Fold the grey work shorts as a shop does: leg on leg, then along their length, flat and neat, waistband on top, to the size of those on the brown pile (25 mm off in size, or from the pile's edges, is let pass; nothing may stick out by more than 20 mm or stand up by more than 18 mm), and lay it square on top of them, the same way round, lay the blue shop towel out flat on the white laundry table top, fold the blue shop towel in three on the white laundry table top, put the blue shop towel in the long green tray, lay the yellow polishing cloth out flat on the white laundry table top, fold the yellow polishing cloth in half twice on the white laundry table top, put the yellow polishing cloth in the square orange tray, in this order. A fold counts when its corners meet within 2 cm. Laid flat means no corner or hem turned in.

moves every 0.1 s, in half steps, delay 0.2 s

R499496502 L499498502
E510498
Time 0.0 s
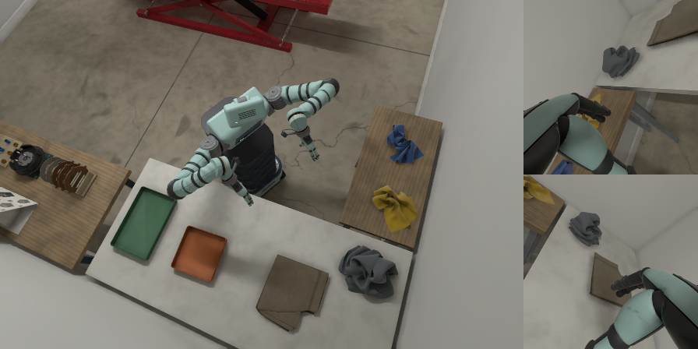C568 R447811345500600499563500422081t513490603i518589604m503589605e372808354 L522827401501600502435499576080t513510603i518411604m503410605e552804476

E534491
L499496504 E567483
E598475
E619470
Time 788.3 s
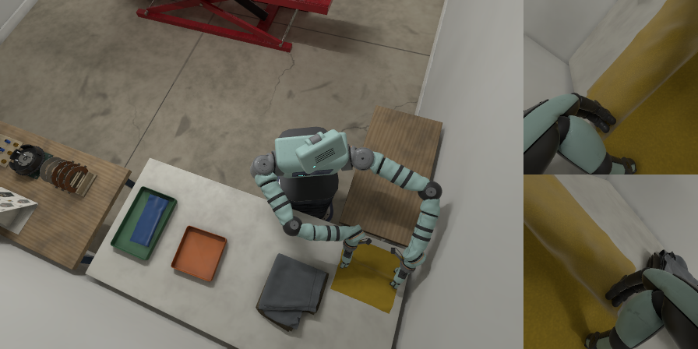C568 R564891283499600500462500407048t512509604i518570605m504569605e500834314 L619892261503600501536498593047t512490604i518429605m503431605e647817344

Ri500501500 Lt500501500i500499500
hold
Rm500503502
Ri500500501 Li499500500
Rm500504502 Lm500497501
Ri500499500
hold
R497500501 L499498502i500501501
R497492501503502499500i499499500 L497490501502502501500m500497502
R496484498500504500500i500499500 L498484499500504500500
R496478500498504499500i500499500m500503500 L497478501498504499500m500499500
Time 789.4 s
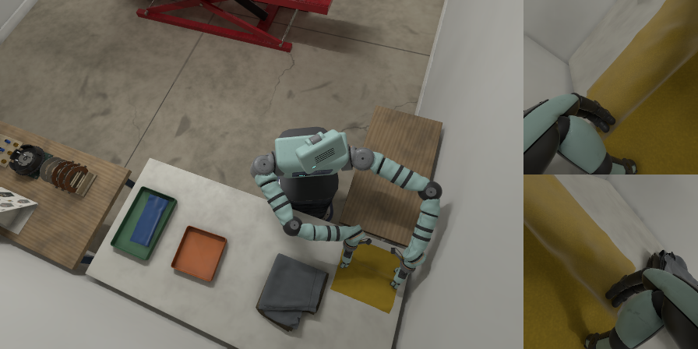C568 R564891283499600500462500407049t513509604i518571605m503569606e501834314 L619892261503600501536498593048t512491604i517429605m504431605e647817344

R494480499m500498499 L493480496500504500500i500501499m500502499
R491488491500502500500 L490488485500502500500
R493496487m500497499 L488496480
R495500488 L491498482
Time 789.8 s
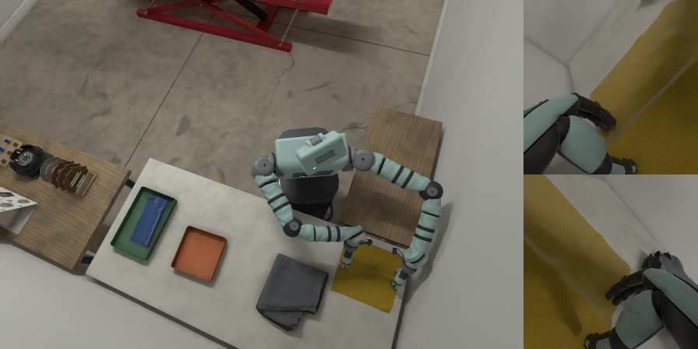C568 R564888282499600500460500408050t513509604i518570605m503573606e500832313 L619889260503600501539498592049t512491604i517430606m504429606e647816344

R496508495 L494504490
R496516500 L495514497e491508486
R496520503 L497518501
R497516501 L499516502
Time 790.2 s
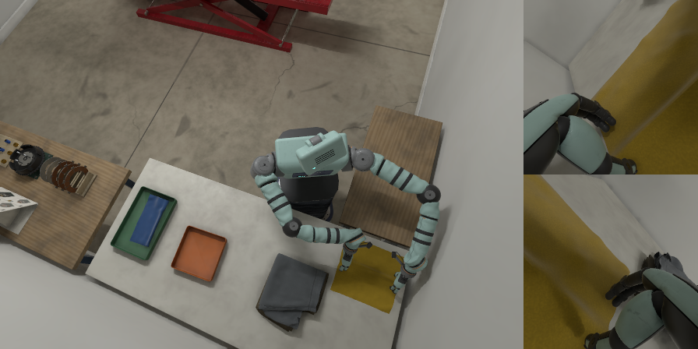C568 R563889280499600500459500409049t513509604i518570605m503570605e500833313 L617889256503600501539498592048t512491604i517431605m504430606e645818341

R497510501 L498510504
L498510504
hold
hold
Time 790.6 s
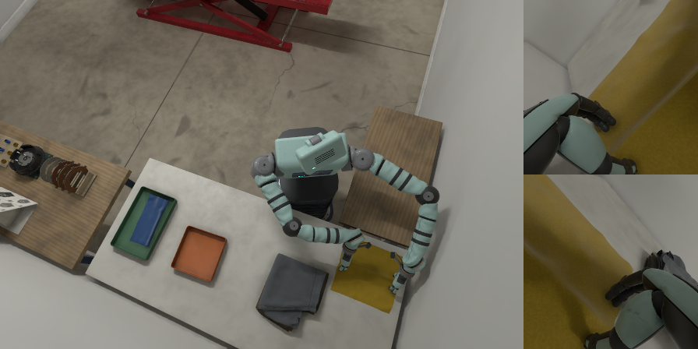C568 R563891280499600499459499409048t513509604i518569605m503569605e500835314 L617892256503600500539499592048t512491604i517431605m503430605e644819340

Rt500504500i500497500m500497500 Lt501496500i500503500m500503500
Rt500505500i500495500m500495500 Lt501495500i500505500m500505500
hold
Rt500505500i500495500 Lt500495500m500504500
Rt500505500i500497500m500499500 Lt501496500m500500501
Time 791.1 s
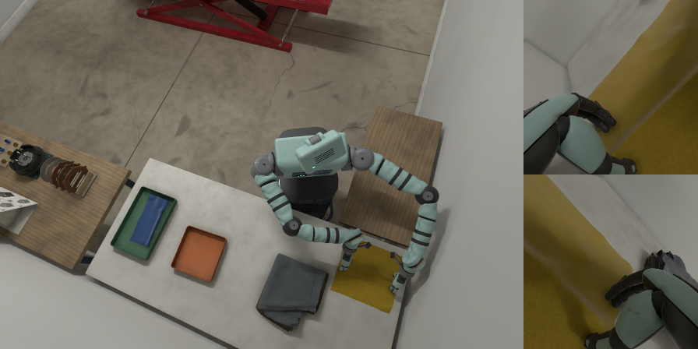C568 R563891280499600499459499409045t513510604i518568605m503567605e500835314 L617892256503600500539499592045t512490604i517433605m503432605e644819340

Rt501511499i500493499m500498500 Lt501489499i500506500m500502500
Rt501517498i499489499m500496500 Lt501483498i500510499m500504500
Rt501517498i499489499m500495500 Lt501483497i500511498m500505499
Rt501513498i500490499m500494500 Lt501488498i500510499m500506500
Rt500505499i500493499m500495500 Lt500497500i500505500
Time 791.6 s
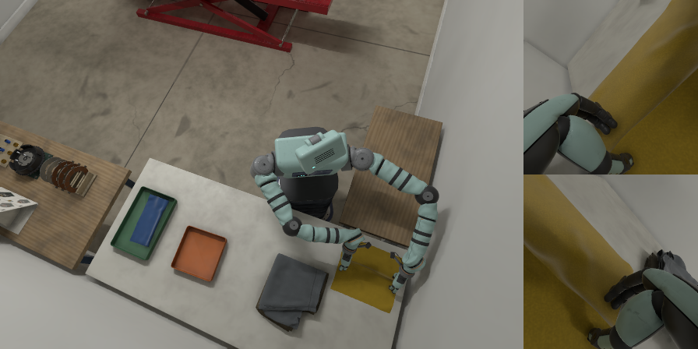C568 R563891280499600500459499409033t513518603i518563605m503564604e500835314 L617892256502600500539499592032t513481603i517437605m503435605e644819340

Rt500499500i500496500 Lt500502501i500501501m500503501
Rt499497502i500499501m500498501 Lt500504502m500502501
Rt499496502i500500501 Lt500504501
Rt499496501i500501501
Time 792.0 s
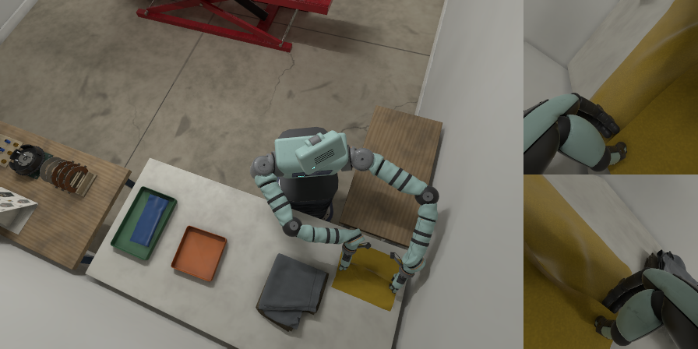C568 R562891279499600499459499409015t514529602i517555604m503557604e500835314 L617892255502600500539499592015t513472602i517446604m503441604e644819340

Ri500500501m500499501 Lt499503501
Rt500496501 Lt499503501i500499501
Rt500497501 Lt499504501
hold
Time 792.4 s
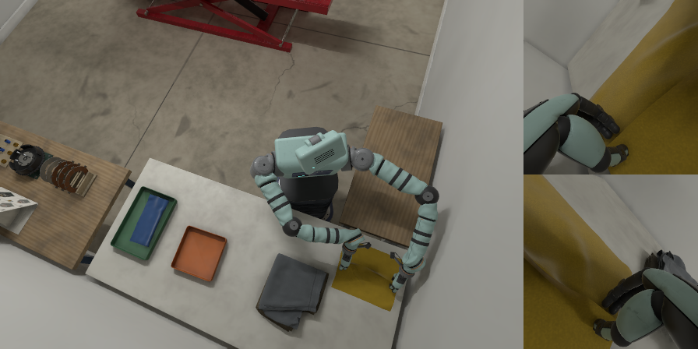C568 R562891279499600499459499409018t513525603i517555605m503556605e500835314 L617892255502600500539499592017t513474603i517445604m503442604e644819340

Lt500503501
hold
hold
Ri500501500
hold
Rt500498501
hold
Rt500497501
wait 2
Rt500501500i500498500m500499500 Lt500499500i500501500m500502500
Rt500506498i500495499m500497499 Lt501494499i500505499m500503500
Rt501511497i500491498m500495499 Lt501488497i500508498m500505499
Rt501512496i500491498 Lt501487496i500509498m500505499
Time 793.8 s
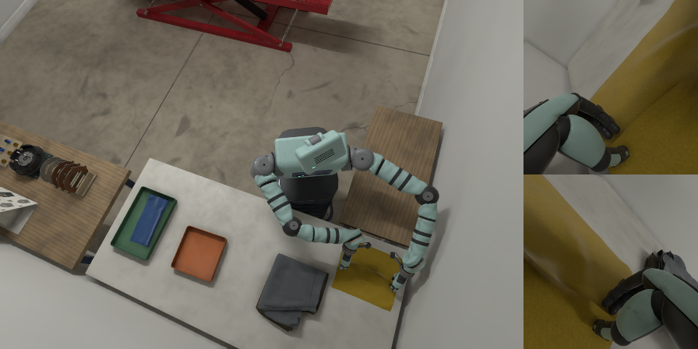C568 R563891280499600500459499409017t513526604i517555605m503555605e500835314 L617892256502600500539499592018t513475604i517446605m503443605e644819340

Rm500497499 L499508502i500507498m500504499
Rt501509497i500493498m500497499 Lt501491497m500505500
Lt501491497
Rm500498500 Lt501491497i500506498
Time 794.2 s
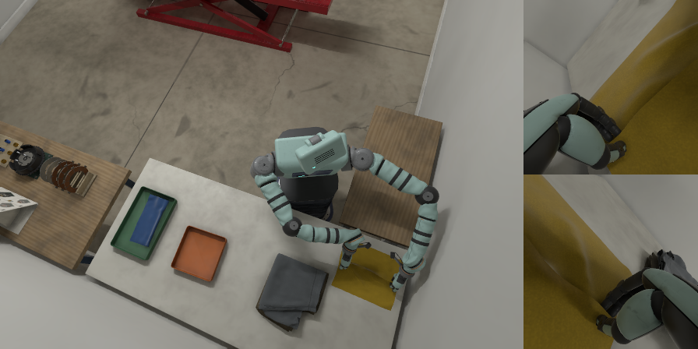C568 R563891280499600500459499409007t513532602i517551604m503551604e500835314 L617892256503600500539499592006t513468602i517451604m503448604e644819340

Rm500498500 Lm500503499
Ri500493499
Rt501509497m500497499
Ri499493498
Rt501510497m500497499
Ri499493498 Lt501491497
hold
hold
Ri500492497m500496499 Li500507498
hold
hold
Rt501510497
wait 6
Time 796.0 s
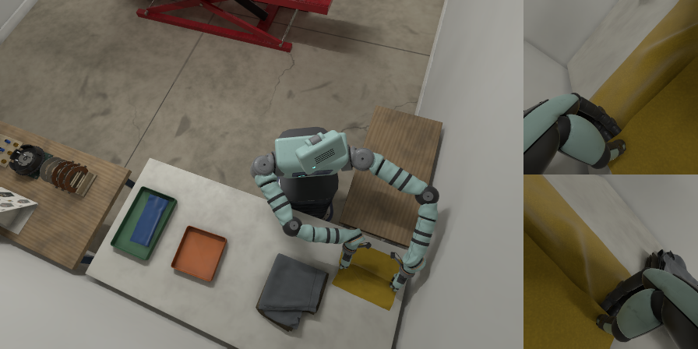C568 R563891280499600500459500409004t513533603i517549604m503550604e500835314 L617892256503600500539499592004t514468602i518452604m503449604e644819340

R496506503 L499506502
R496504503t503519492i499486495m501493498 L499504502t502482492i499512495m500506498
Rt504526486i499481491m501490496 Lt503475487i499517492m501509497
L497502501t503476487i499517492
Rt504526486i499482492m500491496
L497504501t505476488i503518492m500507497
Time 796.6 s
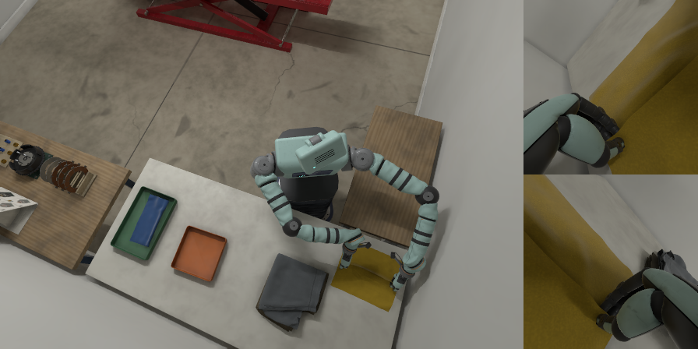C568 R563891280499600500459500409001t513534602i517547604m504548604e500835313 L617892256503600501539498592000t513465601i516453603m503452603e644819340

Rm501492496
Rt503523487i497481491m501493497 Lt505476487i502519491m500508496
Ri496480490 Lt505476486i500520490m500509496
Rt503523487
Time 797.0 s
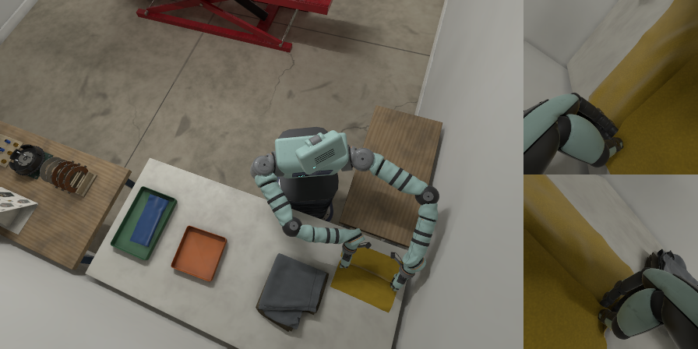C568 R563891280499600500459500409000t514538601i520547605m503544603e500835313 L617892256503600501539498592000t512464601i516452604m504453604e644819340

Rm500493497 Lt504475486
Ri498479490
hold
Rt503523486i498478489
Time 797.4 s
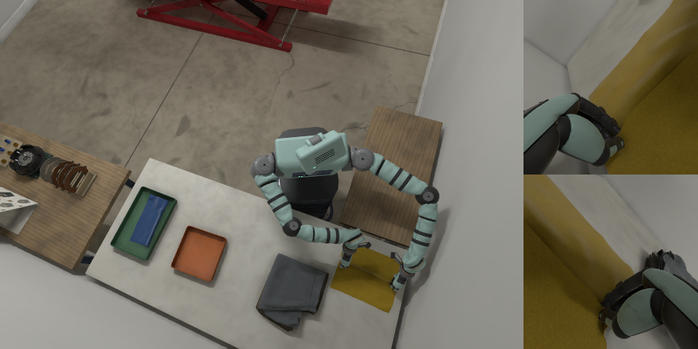C568 R563891280499600500459500409000t514539601i519548605m503544603e500835313 L617892255503600500539499592000t514464602i519452604m504453604e644819340

Rm501493497
hold
hold
Rt504524486
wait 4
Ri498477489
hold
Rm502493496
R498500504 L497498505
R499494506 L498494508
R501490512t503525486 L502488510500500500500
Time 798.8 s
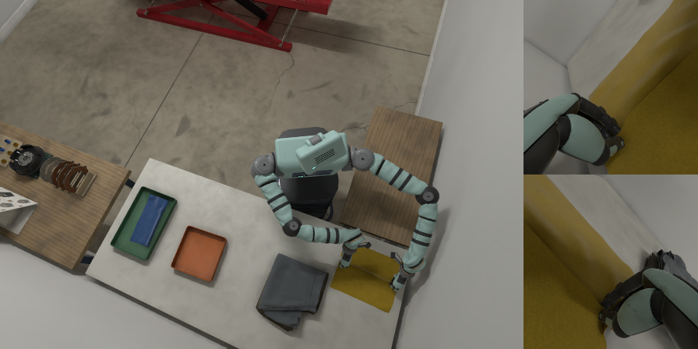C568 R563891280499600500459500409000t514539601i518548605m503542603e500835313 L617892256503600501539499592000t514464602i519452604m504453604e644819340

R502488514 L503484515
R504490518497500501500t503525485m501492496 L501488519i497521491
R505494521i497476488 L504494518
R505498521m500491495 L506498519t503474486i497521490m500509496
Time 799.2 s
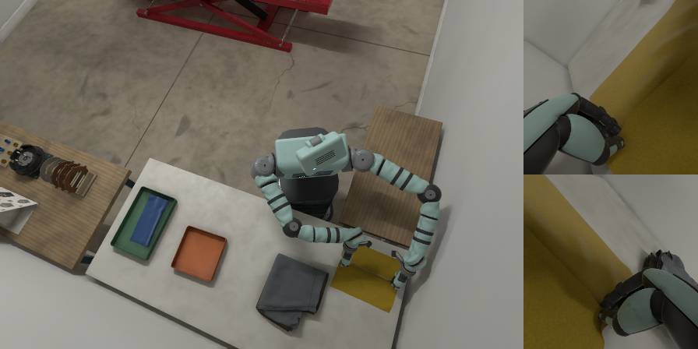C568 R563889282499600500459499409000t514539602i519548606m504543604e500834313 L618890258503600500539499592000t514464602i519452604m504453604e646817342

R505498521 L506498519t503473485i497521489m501509496
R504498518t503526484 L504496518m501510496
R502498513 L503496515t503472484
R501498507i497476487 Li497522489m500510495
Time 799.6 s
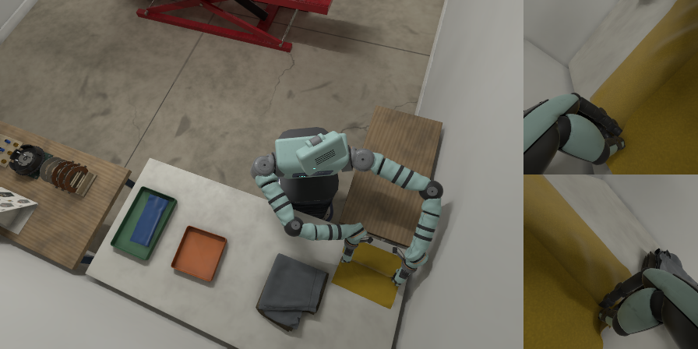C568 R565889286499600499459499409000t514539602i519547606m502541603e502833314 L620890261503600500539499592000t514465603i519453605m504454604e648816345

L498496504
hold
R496496503 Li498522488
hold
hold
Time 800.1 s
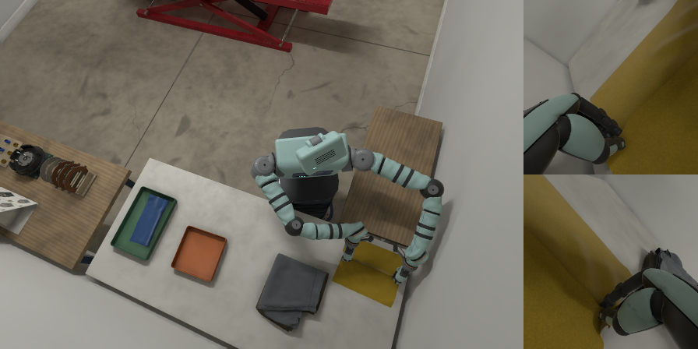C568 R566890287499600499459499409000t514540602i518548606m502541603e502833314 L621890263503600501539498592000t514465603i518453605m505454604e649816347

Lt504471484
hold
R496502503 L497502501i499523488m499510495
R496508503 L496508500t504471483
R496510500 L496510500
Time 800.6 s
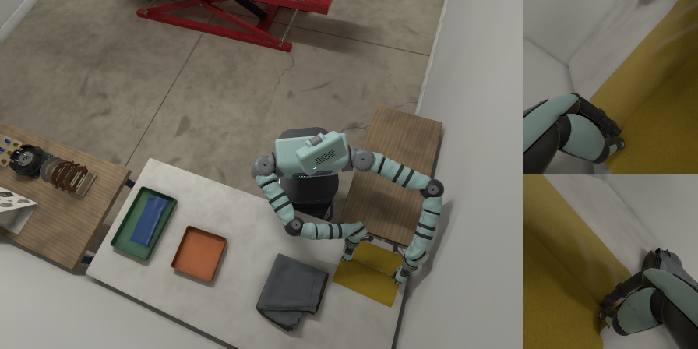C568 R566890287499600499459499409000t514540602i518548606m502541603e502833314 L621890262502600501539498592000t514464603i517453606m505455604e649816347

R496512500 L496510500
R496512500 L496510498m502511494
L498508499500500500500
hold
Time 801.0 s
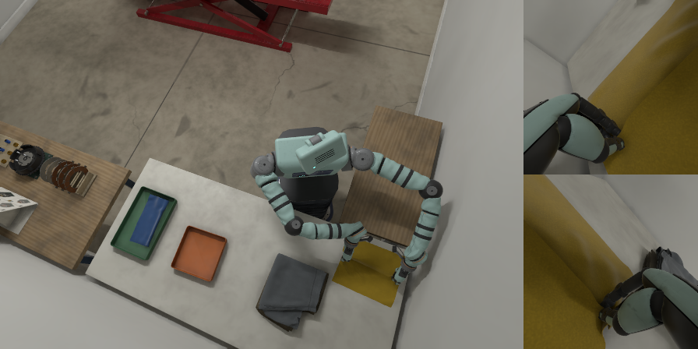C568 R565891287499600499459498409000t514540602i518548606m502541603e502834314 L620892262502600500539499592000t513464603i517453606m502454605e648817345

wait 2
Rt503522487i498478489m502495497 Lt503474486i499521490m499509495
Rt501504497i499493496m501506501 Lt501492496i500506497m499497499
Rt499479503i499513500m501522503 Lt500516502i500486500m499487500
Rt499469503i500521499m500523502 Lt499527502i500479500m500483500
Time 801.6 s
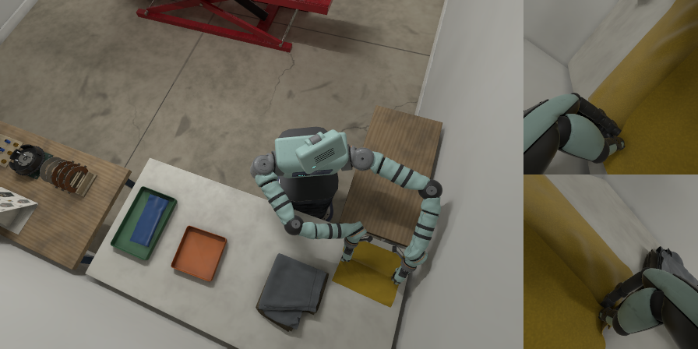C568 R565891287499600499459499409000t514540602i518548606m502541603e502834315 L620892262502600500539499592000t513464603i517453606m504454605e648818345

Rt499466503i499523500m501521501 Lt499529501i500475500m500478500
Ri499522500m502520500 Lt500525499i500478499m500481499
Rt500481500i499514499m502516500 Lt500519499i500485499m500491500
Rt500485499m501512499 Lt500515499i500491499m500496501
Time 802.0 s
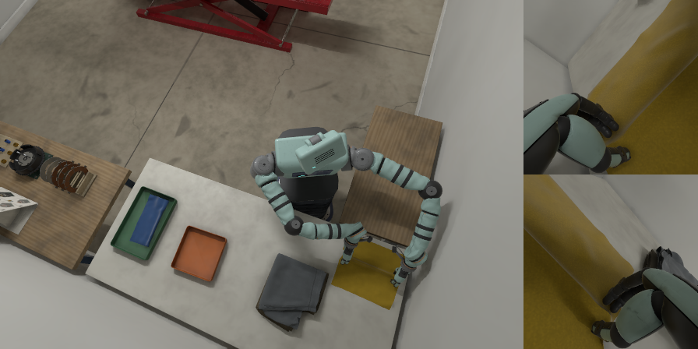C568 R565891286499600499459498409031t513520604i518564605m503562605e502835315 L620892262502600500539499592032t513481604i517436605m504437605e648818345

Rt500486499i500499500 Lt500508500i500499500m500497501
Rt500493500m500505500 Lt501493501i500510501m500500501
Rt501511500i500490501m499495501 Lt501477498i500518500m500505500
Rt502526498i500483500m499489501 Lt502466494i500524498m500510499
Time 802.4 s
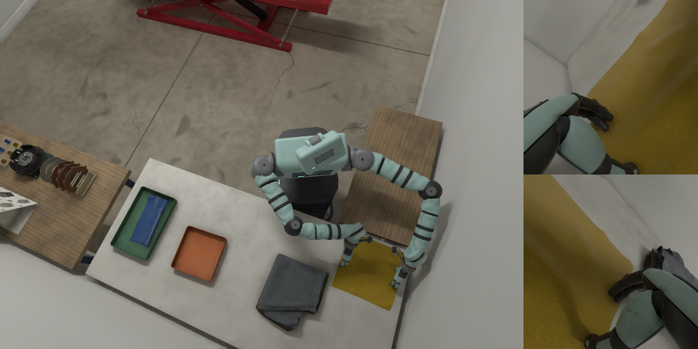C568 R565891286499600500459499409057t512508603i517577604m505577604e502835314 L620892262502600500539499592057t513496603i517422604m504430604e648818345

Rt503537491i500476497m499485499 Lt502469492i500520497m500510499
Rt502529492m500488499 Lt499512502i500496501m500498501
Rt501512496i500487498m500491499 Lt499525505i500484502m500490502
Rt499497503i500496500m500495501 Li500480502m499487502
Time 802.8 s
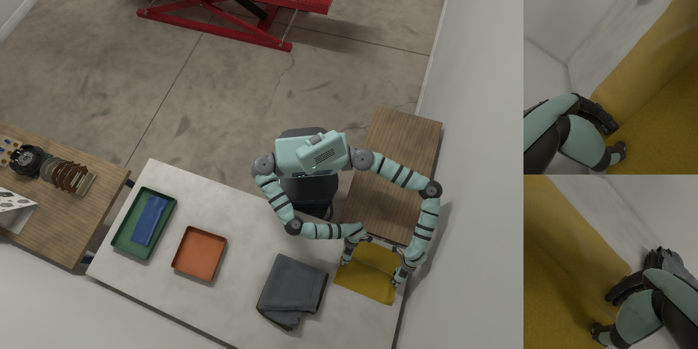C568 R565891286499600499459498409024t514528602i517563604m504567604e502835314 L620892262502600500539499592011t514466600i517444603m504439603e648818345

Rt499492504i500499501m500498501 Lt500515501i501483500m499490501
Rt499492504m500499501 Lt500511500i501489499
Rt499494503i501501501 Lt500509500i500497500m500496501
Rt499495502i501503501 Lt500507500i500505500
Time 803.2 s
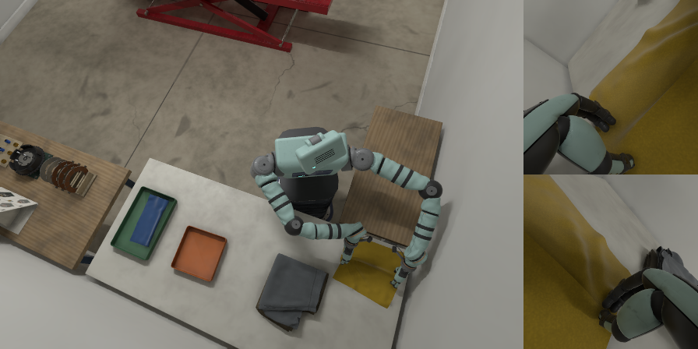C568 R565892286499600499459498409007t514536600i517554603m504558603e502835315 L620892262502600500539499592046t513487604i518427605m503429605e648818345

Rt499495502 Lt500506500i500507500m500497501
Rt499494502i500503501m500500501 Li500506500
Lm500498501
Rt499493502i500503501
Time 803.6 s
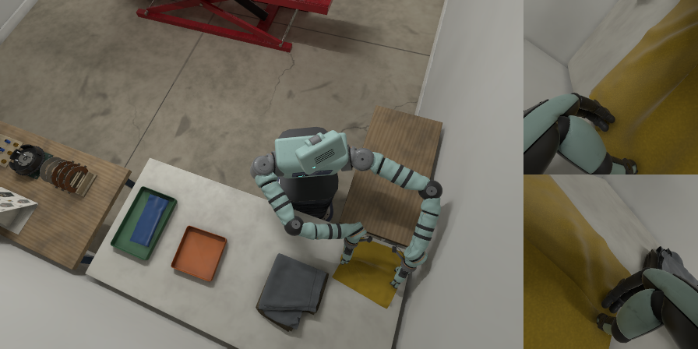C568 R565891286499600499459498409010t513533602i518554604m504558604e502835315 L620892262502600500539499592051t513492604i518428605m503429605e648818345

R499506502m500501501
Lt500504500
Lm501498501
hold
Lt500503500m501499501
hold
Lm500499502
Ri500503501
hold
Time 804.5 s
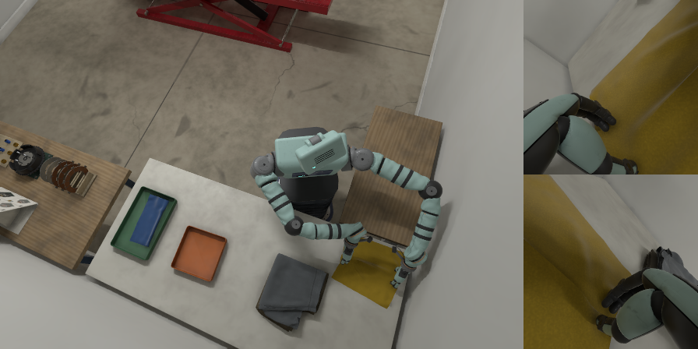C568 R565891286499600499459498409012t513532602i518555604m504557604e502835315 L620892262502600500539499592049t513492604i518431605m504429605e648818345

Lt500499500m500500501
Lt500497500
hold
Lt500497500
hold
Lm500501501
Lt500498500
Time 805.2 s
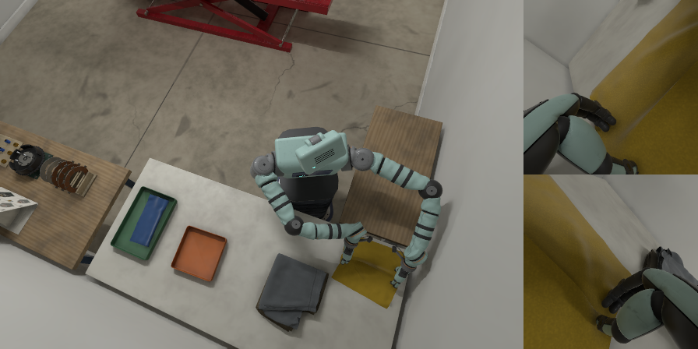C568 R565891286499600499459498409013t513531603i517555604m504557604e502835315 L620892262502600499539500592049t513492604i518431605m504429606e648818345

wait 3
R496498503 Lm500501500
R496490503503500499500
R499482502
R500478500t500493501 Lt500498501m500501501
R500484500t500488500i500506500m500506500
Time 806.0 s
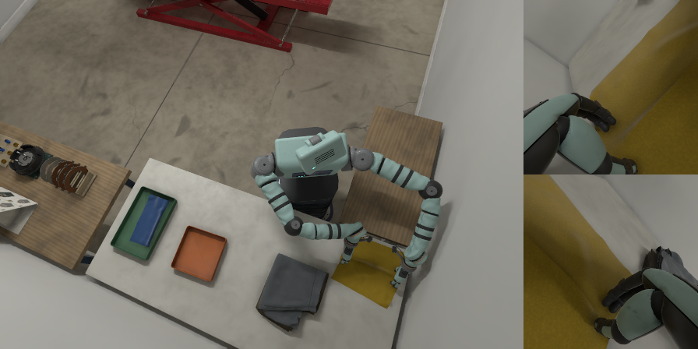C568 R565891287499600499459499409018t513527604i518557605m504558605e502834314 L620892262502600499539500592048t513491604i518431605m504430605e648818345

Rt500484500i500512500m500511500
Lm500502500
Lt500499500
hold
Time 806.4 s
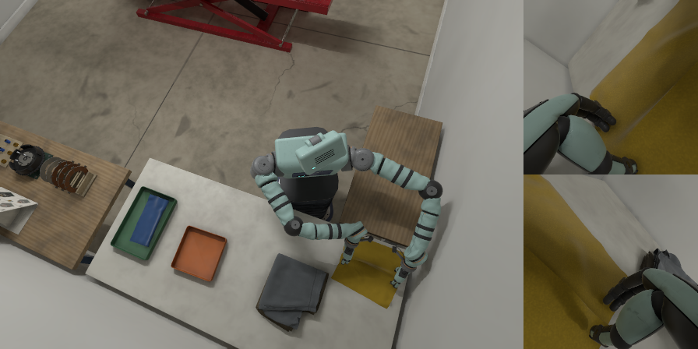C568 R565888287499600500459499409035t512516604i518563605m504564605e502832314 L620892262502600500539499592048t513491605i518431605m504430606e648817345

hold
Lt500499499
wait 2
R498500499
Lm500500501
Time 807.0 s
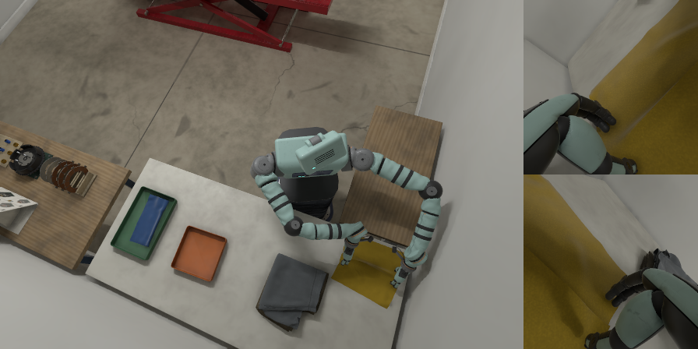C568 R565888286499600500459499409048t512509604i518570605m504569605e502832314 L620892262502600500539499592047t513491604i518431605m504431605e648817345

R499498502
hold
hold
R499504502
R499508502 Lt500499501m500500501
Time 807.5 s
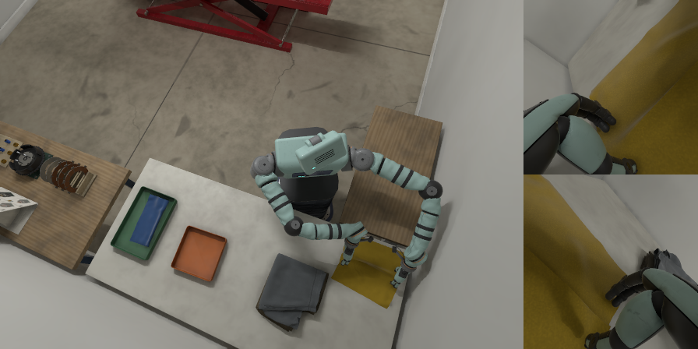C568 R565888286499600500459499409048t512509604i518570605m504569605e502833314 L620892262502600500539500592048t513491604i518431605m504431605e648817345

R499510502
R499510502
R498510504
R496510503
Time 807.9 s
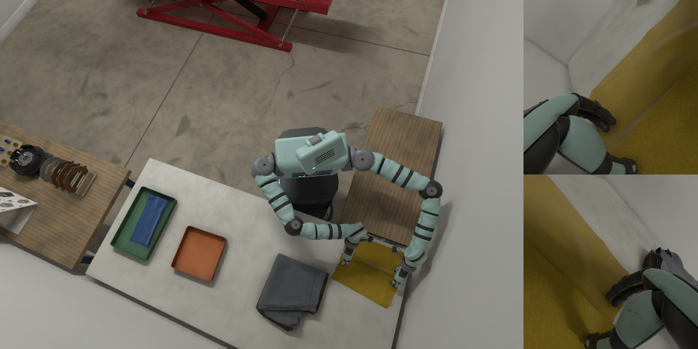C568 R565890286499600500459499409048t512509604i518570605m504569605e502834314 L620892262502600500539499592047t513491605i518431605m504431605e648817345

Lm500499501
R499506502
hold
Rm499500501
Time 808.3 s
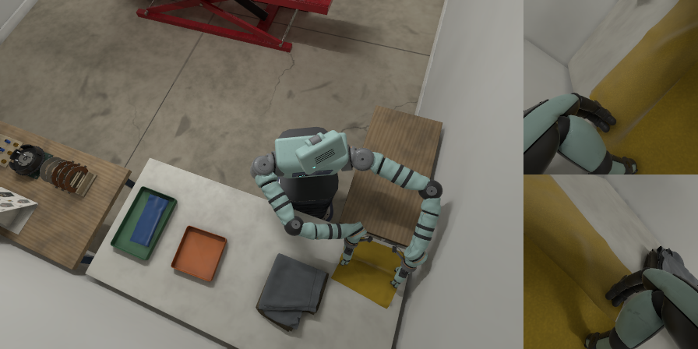C568 R565891287499600499459499409048t513509604i518570605m504569605e502834315 L620892262502600500539499592047t513490605i518431605m504430606e648817345

R497506501t500497501i500502501m499503501 Lt500503499i500497500m500497500
Rt501490500i500509500m499509500 Lt500509499i500493500m500491500
R496508498t501483499i500516499m500517500 Lt500510499m500490500
R495508493t501477496i501522496m500524499 L498506499t500510500m500490500
R494508490t501478494i501519495m500523498 L497506496t500507500m500491500
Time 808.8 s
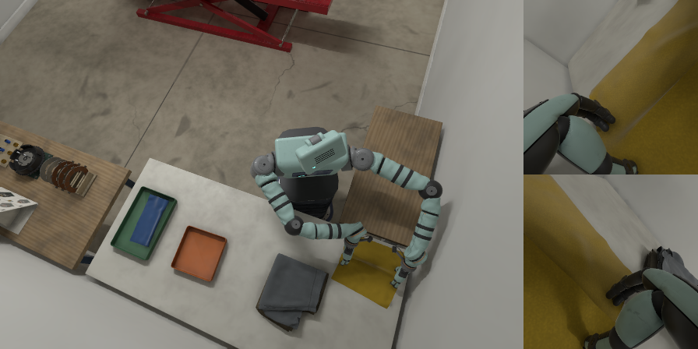C568 R565891287499600499459499409057t513505605i517574606m503574605e502835315 L620892262502600500539499592055t512494604i518426605m503428605e648818345

R494508490t500487496i500508498m500519498 L496506495
R494506490t500501501i500498502 L496506498m500493500
R495502493t499506503m500502500 L498504499m500493501
R496500495t500507503i500495502m500497501 L498504499
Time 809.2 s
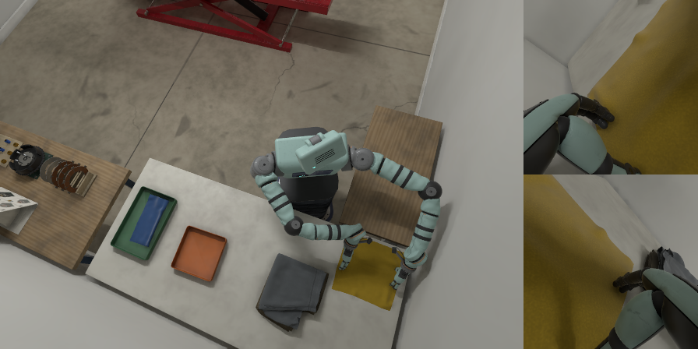C568 R565892285498600499459499409081t513482600i518595602m503601602e502835314 L620892261502600500539499592063t513500604i518424605m503424604e648818344

Rt500507503i500496502m500495502 L497504501
R498502499i500496501m500494502 Lt500501499
Rt500506502m501493502 Lt500501500
Ri500496501m501492502 Lt500501500
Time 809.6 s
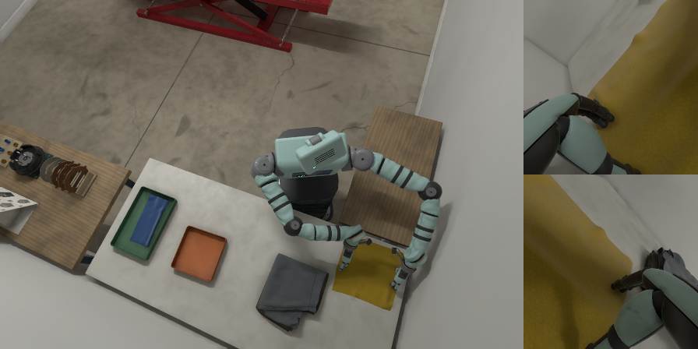C568 R564892284499600499459499409081t513487602i518591604m503599603e501835314 L620892261502600500539499592065t513501604i518424605m504422605e647818344

Rm501491502 Lt500499500
Rt500505501m500490502 Lm499496501
Rm500490502 Lt500499500m499497501
Rm500490502 Lt500499500
Rt500502501m500490502 Lt500499500m500498501
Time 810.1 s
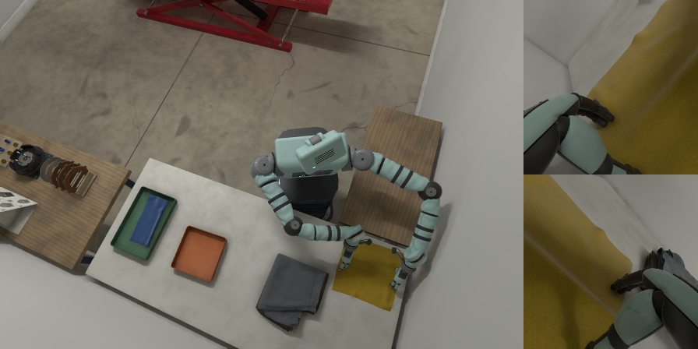C568 R564892283499600499459499409081t513490603i518588604m504595604e501835314 L620892261502600500539500592065t513500604i518424605m503421605e648818344

Ri499500500 Lm500499501
Rt500501500m500491502 Lt500499500
Ri500502500m500491502 Lm500499501
Lm500499501
